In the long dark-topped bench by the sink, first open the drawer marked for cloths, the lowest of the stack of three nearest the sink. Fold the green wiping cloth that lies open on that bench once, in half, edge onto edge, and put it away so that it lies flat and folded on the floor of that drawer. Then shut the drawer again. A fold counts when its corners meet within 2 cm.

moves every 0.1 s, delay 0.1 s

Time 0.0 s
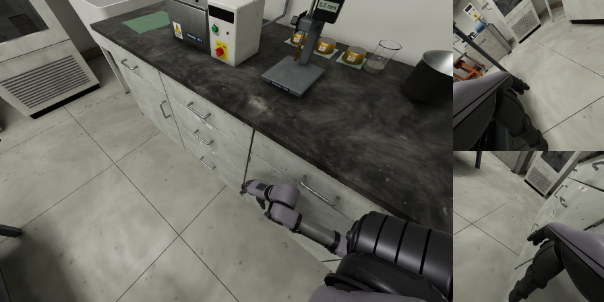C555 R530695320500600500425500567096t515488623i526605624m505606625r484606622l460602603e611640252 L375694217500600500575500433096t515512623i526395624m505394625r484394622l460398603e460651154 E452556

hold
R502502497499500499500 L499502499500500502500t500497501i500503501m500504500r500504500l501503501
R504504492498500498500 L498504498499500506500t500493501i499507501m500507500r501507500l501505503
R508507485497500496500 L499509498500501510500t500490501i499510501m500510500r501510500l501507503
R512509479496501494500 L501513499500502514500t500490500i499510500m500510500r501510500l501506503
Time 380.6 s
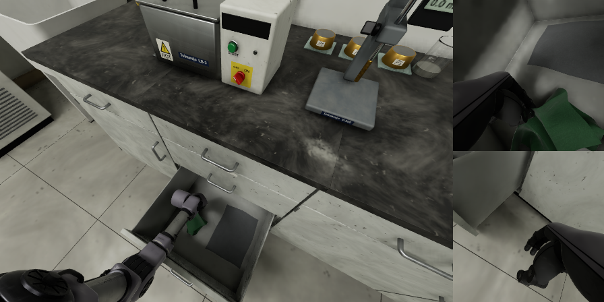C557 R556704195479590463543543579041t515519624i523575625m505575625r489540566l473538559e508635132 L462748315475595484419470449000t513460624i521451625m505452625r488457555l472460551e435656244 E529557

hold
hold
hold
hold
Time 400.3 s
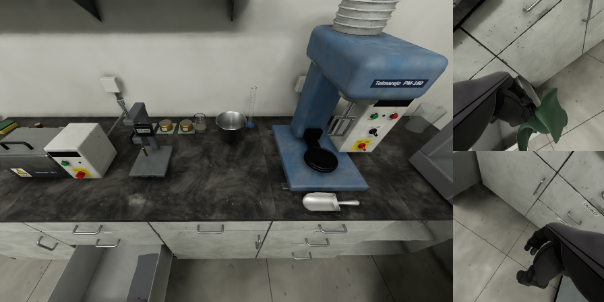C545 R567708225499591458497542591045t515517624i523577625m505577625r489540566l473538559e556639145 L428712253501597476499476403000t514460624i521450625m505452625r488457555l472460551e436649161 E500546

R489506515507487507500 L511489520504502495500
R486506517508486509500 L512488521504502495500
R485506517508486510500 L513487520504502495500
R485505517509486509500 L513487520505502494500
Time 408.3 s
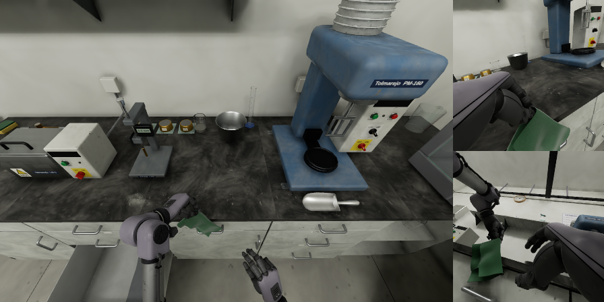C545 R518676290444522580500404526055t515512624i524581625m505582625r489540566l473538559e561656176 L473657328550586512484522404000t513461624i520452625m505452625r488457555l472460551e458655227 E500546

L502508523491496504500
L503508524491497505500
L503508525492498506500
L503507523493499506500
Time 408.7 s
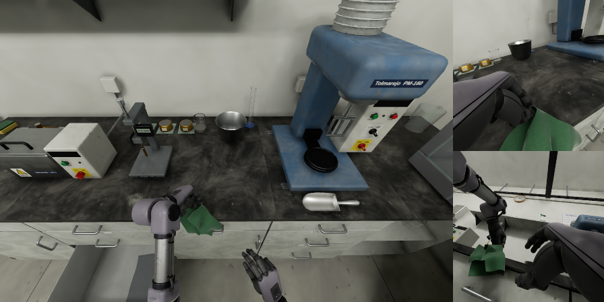C545 R518676290444522580500404526055t515512624i524581625m505582625r489540566l473538559e561656176 L474661337545589502488508401000t513460624i521451625m505452625r488457555l472460551e461650238 E500546

L503506520494500505500
L502504512497500503500
hold
hold
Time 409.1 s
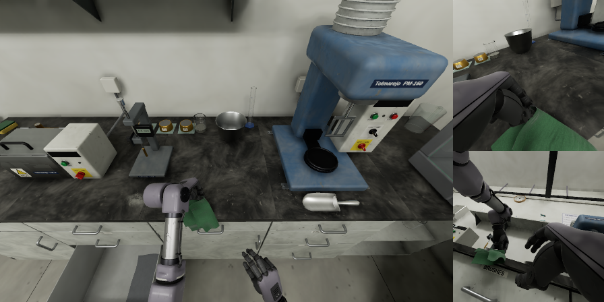C545 R518676290444522580500404526055t515512624i524581625m505582625r489540566l473538559e561656176 L475663345539592495488500401000t514460624i521451625m505452625r488457555l472460551e462645247 E500546

hold
hold
hold
hold
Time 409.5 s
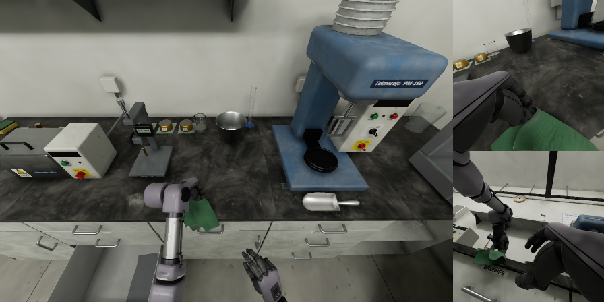C545 R518676290444522580500404526055t515512624i524581625m505582625r489540566l473538559e561656176 L475663345539592495488500401000t514460624i521451625m505452625r488457555l472460551e462645247 E500546

hold
hold
hold
hold
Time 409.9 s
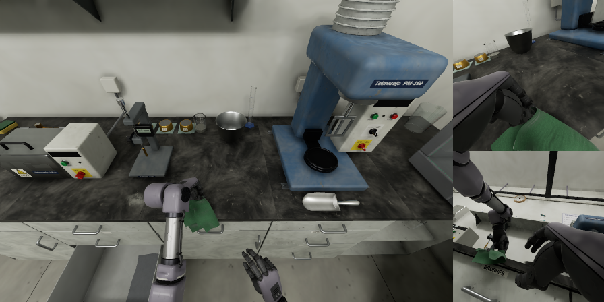C545 R518676290444522580500404526055t515512624i524581625m505582625r489540566l473538559e561656176 L475663345539592495489500401000t514460624i521451625m505452625r488457555l472460551e462645247 E500546

L501501502501502500500
L502502505502504500500
L503502506502506500500
L503502505502506499500
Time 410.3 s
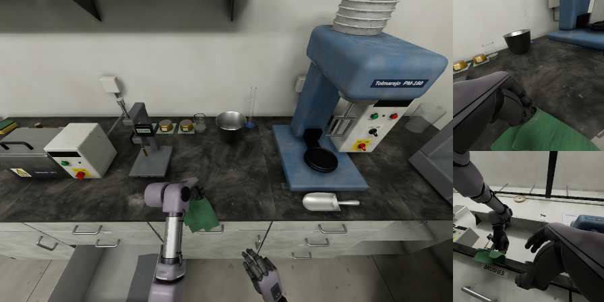C545 R518676290444522580500404526055t515512624i524581625m505582625r489540566l473538559e561656176 L475664346539592495486501401000t513460624i521451625m505452625r488457555l472460551e462644248 E500546

L503502505503506499500
L503503505503506499500
L504502505503506500500
L503502505503505500500
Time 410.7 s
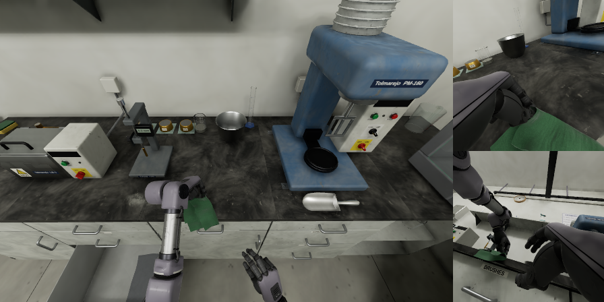C545 R518676290444522580500404526055t515512624i524581625m505582625r489540566l473538559e561656176 L477665348539592495477505403000t513460624i521451625m505452625r488457555l472460551e460644250 E500546

L502501503501503499500
hold
hold
hold
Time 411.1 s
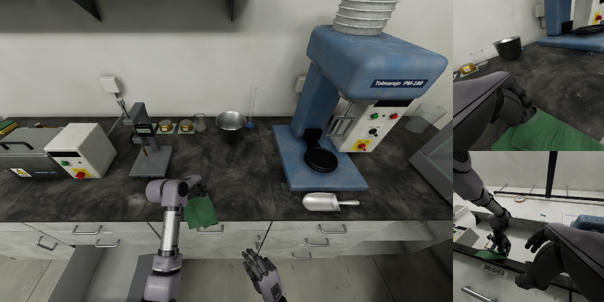C545 R518676290444522580500404526055t515512624i524581625m505582625r489540566l473538559e561656176 L478665349540592495472507404000t513460624i521451625m505452625r488457555l472460551e459643251 E500546

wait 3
Lt508460476i498523488m500519487
Lt505473487i499512494m500509493r500501503l500501502
Lt503497497i501494499m500492498r500503506l500501504
Lt502513500i502483500m500481500r500501506l500501506
Lt501517501i502481501m500482501r500501506l500500505
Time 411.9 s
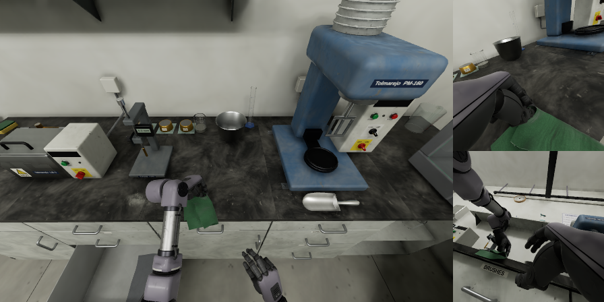C545 R518676290444522580500404526055t515512624i524581625m505582625r489540566l473538559e561656176 L478665349540592495472507404000t514459623i521448625m505449624r488459559l473461553e459643251 E500546

Lt500516502i501486500r500500505l500501504
Lt500506501i500496500m500496501l500501503
Lr500500502
Lt500499500m500501500
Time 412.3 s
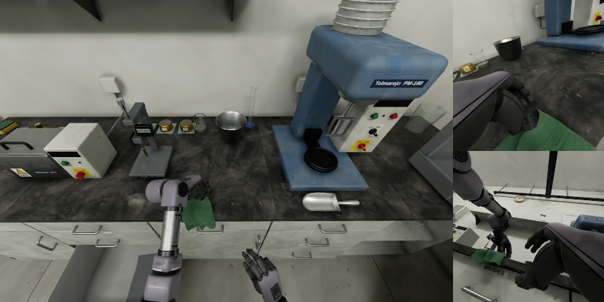C545 R518676290444522580500404526055t515512624i524581625m505582625r489540566l473538559e561656176 L478665349540592495472507404030t515476624i522431625m505431625r489460565l473462559e459643251 E500546

L500500501501500500500t500499500i500501500
L501500502502500500500
L501500503502500500500
L502500503502500500500
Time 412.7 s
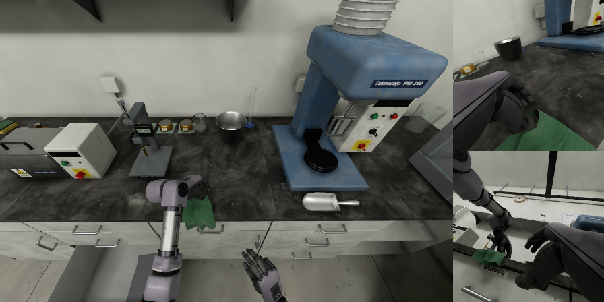C545 R518676290444522580500404526055t515512624i524581625m505582625r489540566l473538559e561656176 L478665350540592496472508404028t515475624i522432625m505432625r489460566l473462560e459643251 E500546

L502499503502500500500
L501498503502499499500
L498493502504498498500
L496486500505498496500
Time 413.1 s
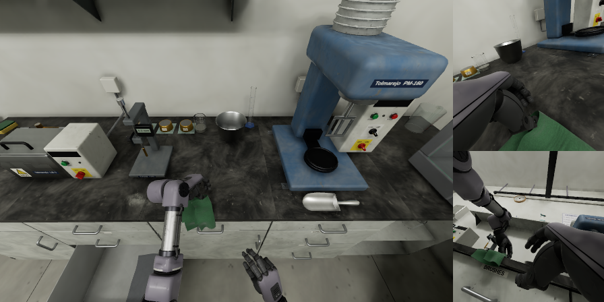C545 R518676290444522580500404526055t515512624i524581625m505582625r489540566l473538559e561656176 L478665351540592499473511404027t515475624i522432625m505432625r489460566l473462560e459643251 E500546

L493480497507497495500
L490475495508496494500
L488473490510496493500
L487474484511495493500
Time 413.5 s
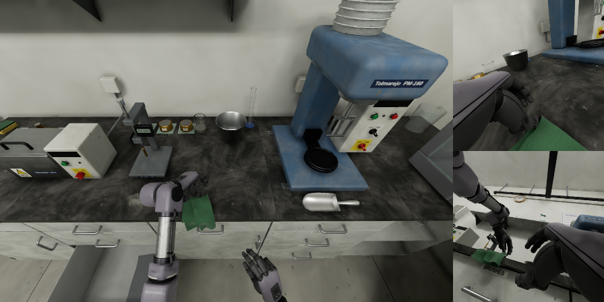C545 R518676290444522580500404526055t515512624i524581625m505582625r489540566l473538559e561656176 L476657351546588510478522405027t515475624i522432625m505432625r489460566l473462560e457646247 E500546

L484476475512494493500
L484479470513493493500
L486483471511494494500
L490487478509496496500
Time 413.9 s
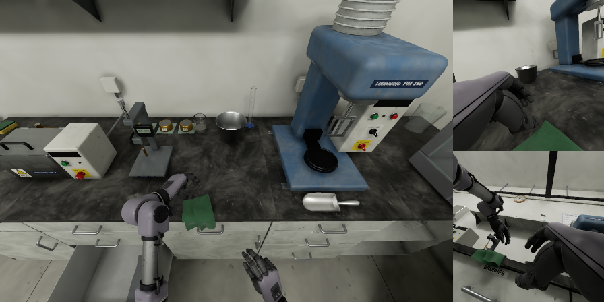C545 R518676290443522579500404526055t515512624i524581625m505582625r489540566l473538559e561656176 L470646342552580529489540409027t515475624i522432625m505432625r489460566l473462560e453653235 E500546

L495492489505498498500
L498497497
hold
hold
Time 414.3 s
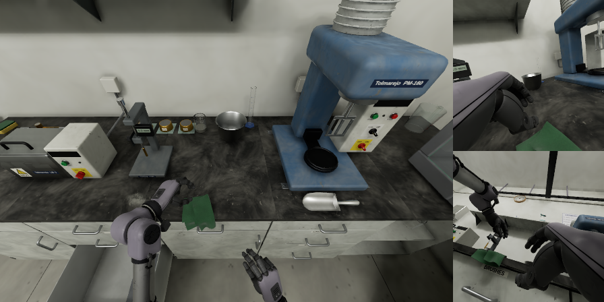C545 R518676290444522580500404526055t515512624i524581625m505582625r489540566l473538559e561656176 L467642337554576537494548412027t515475624i522432625m505432625r489460566l473462560e452656227 E500546

hold
L500501499
L500505496502502501500t500504500i500496500m500496500
L499510491505505503500t500507500i501493500m500493500
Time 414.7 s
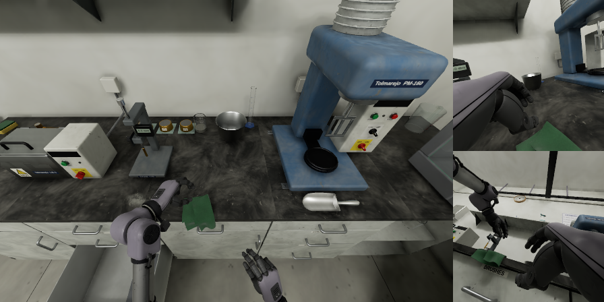C545 R518676290444522580500404526055t515512624i524581625m505582625r489540566l473538559e561656176 L467642336554575537494548412028t515475624i522432625m505432625r489460566l473462560e451656227 E500546

L499517484507509505500t500510500i501490500m500490500
L500521480509512506500t500511500i501489500m500489500
L502524477510513506500t500511500i501489500m500489500
L504524476510513505500t500510500i501491500m500491500
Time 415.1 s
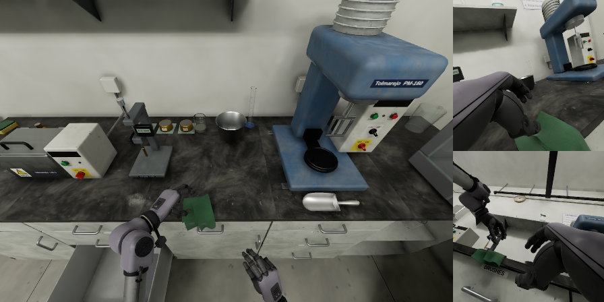C545 R518676290444522580500404526055t515512624i524581625m505582625r489540566l473538559e561656176 L467650330553575538478556420052t515486624i524420626m505419626r489460566l473462560e445658219 E500546

L506525474511514503500
L508525474511514502500
L509525473511513500500i500499500
L510525472511513498500
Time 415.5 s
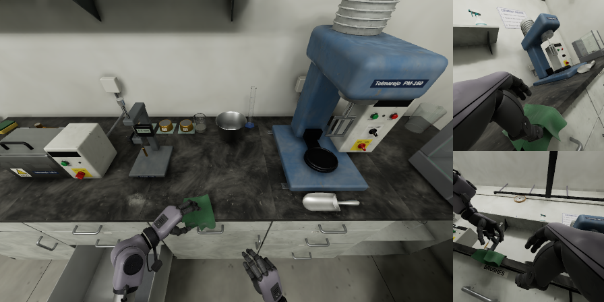C545 R518676290443522580500404526055t515512624i524581625m505582625r489540566l473538559e561656176 L470660319557572540461566436067t515494624i524413626m505412626r489460566l473462560e436659208 E500546

L510524472512511496500
L509522474512509494500
L508520476512507492500
L505516480512504491500
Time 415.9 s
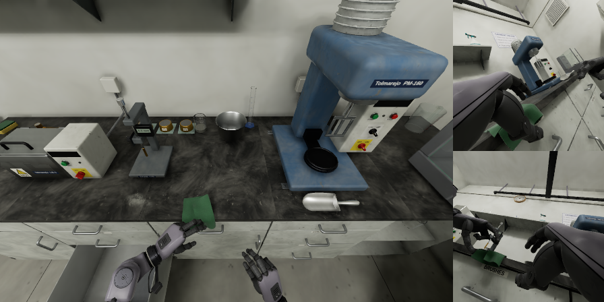C545 R518676290444522580500404526055t515512624i524581625m505582625r489540566l473538559e561656176 L475669307567561542458579455067t515495624i524412626m505412626r489460566l473462560e428658198 E500546

L501512484511500490500
L498509488510496489500
L494507493510493489500
L491505497510491489500
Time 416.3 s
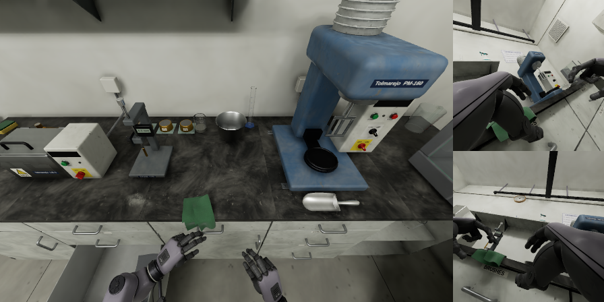C545 R518676290444522580500404526055t515512624i524581625m505582625r489540566l473538559e561656176 L475674301574543552471590467067t515495624i524412626m505412626r489460566l473462560e423656193 E500546

L487503502509488489500
L484503504507486490500
L481503506505485492500
L480504507504485493500
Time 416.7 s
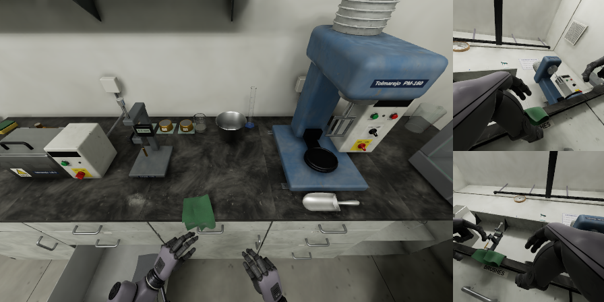C545 R518676290444522580500404526055t515512624i524581625m505582625r489540566l473538559e561656176 L470674302569527567488596474067t515495624i524412626m505412626r489460566l473462560e421656192 E500546

L482503507504488495500
L487503505503491497500
L492502503501494498500
hold
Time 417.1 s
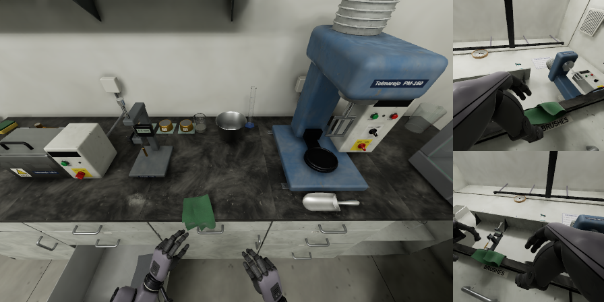C545 R518676290444522580500404526055t515512624i524581625m505582625r489540566l473538559e561656176 L462676306557518580500598478067t515495624i524412626m505412626r489460566l473462560e421656193 E500546

L500500500
hold
L501499502
L502499510
L502498519
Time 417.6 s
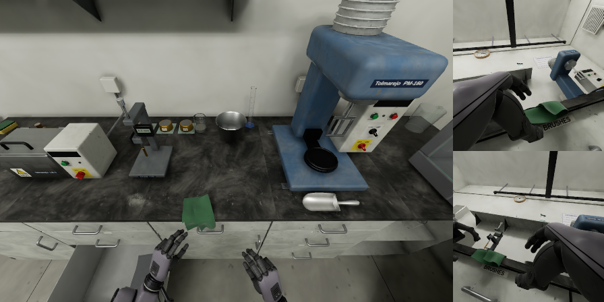C545 R518676290444522580500404526055t515512624i524581625m505582625r489540566l473538559e561656176 L461676306556518581501598478067t515495624i524412626m505412626r489460566l473462560e422656193 E500546

L503497523
L503497522500501501500
L503498519
L503498517500500500500
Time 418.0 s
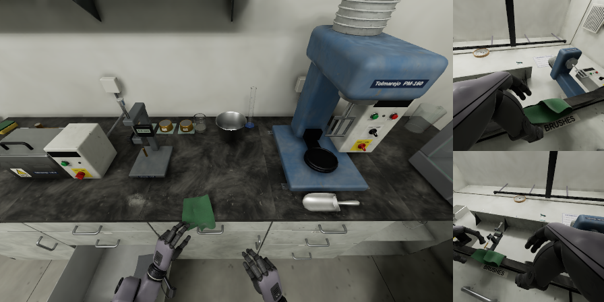C545 R518676290444522580500404526055t515512624i524581625m505582625r489540566l473538559e561656176 L463675314557518580500598478067t515495624i524412626m505412626r489460566l473462560e423657200 E500546

L503498514
L503498512
L501499508
hold
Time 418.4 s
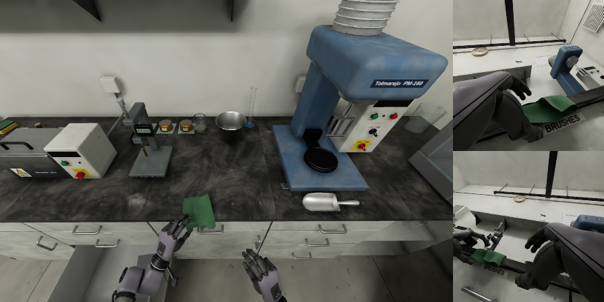C545 R518676290444522580500404526055t515512624i524581625m505582625r489540566l473538559e561656176 L464674321557518580500598478067t515495624i524412626m505412626r489460566l473462560e425657206 E500546

L500500500
hold
Lt500498500i500501500m500502500
L500500499t500495500i500504500m500505500
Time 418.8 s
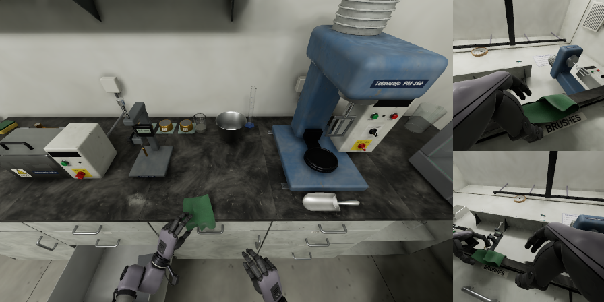C545 R518676290444522580500404526055t515512624i524581625m505582625r489540566l473538559e561656176 L464674322557518580500598478067t515495624i524412626m505412626r489460566l473462560e426657207 E500546

hold
L499499498t500495500i500504500m500505500
L500499498t500496500i500505500m500505500
L500498498t500496500i500505500m500505500
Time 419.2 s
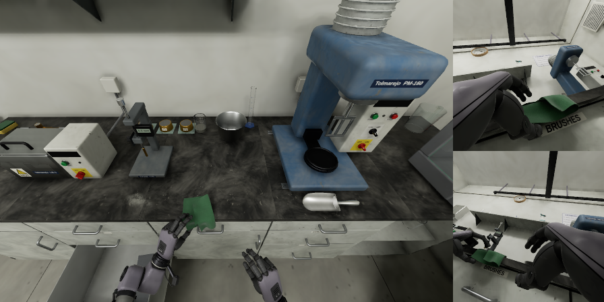C545 R518676290444522580500404526055t515512624i524581625m505582625r489540566l473538559e561656176 L464674321557518580500598478058t515490624i524416626m505418626r489460566l473462560e425657206 E500546

Lt500496500i500505500m500506500
L500498499t500496500i500505500m500506500
L500499498t500496500i500505500m500506500
L500499498t500496500i499505500m500506500
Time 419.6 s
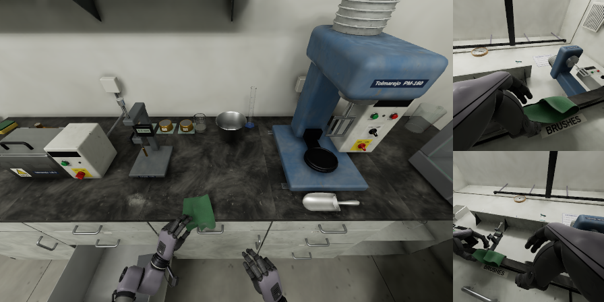C545 R518676290444522580500404526055t515512624i524581625m505582625r489540566l473538559e561656176 L464673321557518580500598478046t515485624i523423626m505425626r489460566l473462560e425657205 E500546

L500499498t500496500i499506500m500506500
L500498498t500496500i499506500m500506500
L500498498t500496500i499506500m500506500
L500498498t500495500i499506500m500506500
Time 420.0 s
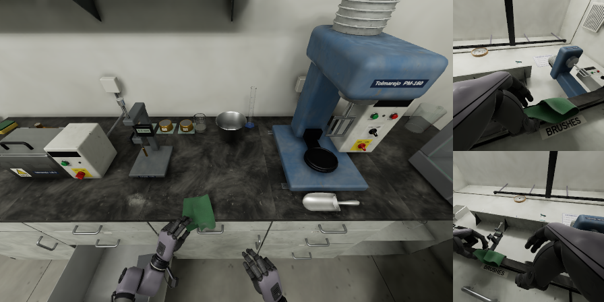C545 R518676290444522580500404526055t515512624i524581625m505582625r489540566l473538559e561656176 L464672320557518580500598478034t515480624i523430626m505433626r489460566l473462560e425657204 E500546

L500498498t500495500i499506500m500506500
L500499498t500495500i499506500m500506500
L500499497t500495500i499506500m500506500
Lt500495500i499506500m500506500
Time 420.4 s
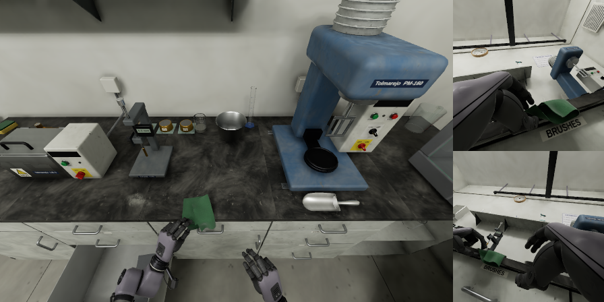C545 R518676290444522580500404526055t515512624i524581625m505582625r489540566l473538559e561656176 L464672319557518580500598478021t515475625i522438626m505440626r489460566l473462560e425657203 E500546

L500500498t500494500i499507500m500506500
L500500498t500494500i499507500m500506500
L500500497t500494500i499507499m500507499
L500500497t500494500i499507498m500506499
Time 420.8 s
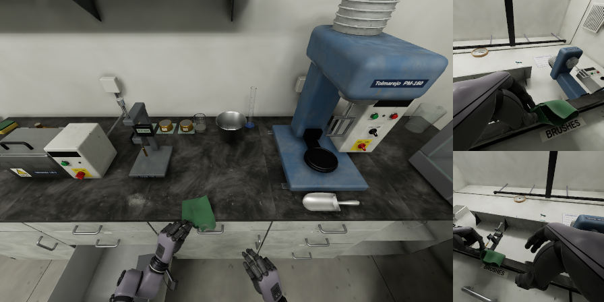C545 R518676290444522580500404526055t515512624i524581625m505582625r489540566l473538559e561656176 L464671318557518580500598478006t515468625i521446626m505447626r489460566l473462560e424657202 E500546

L500500497t500494500
Lt500494500
Lt500493500i500502500
Lt500492499
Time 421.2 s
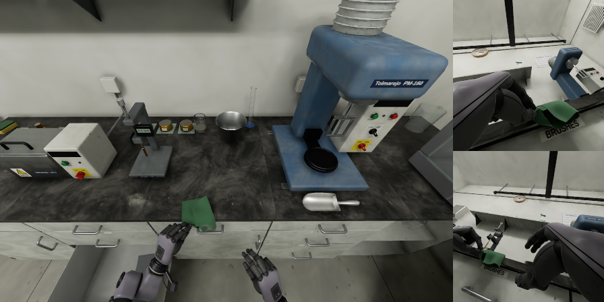C545 R518676290444522580500404526055t515512624i524581625m505582625r489540566l473538559e561656176 L464671317557518580500598478000t515462625i521451625m505453625r489460566l473462560e424657201 E500546

Lt500491499
Lt502480492i499509496m500508495r500500499l500500499
Lt505465482i498518492m500516490r500500497l500500497
Lt508454471i498525487m500522485
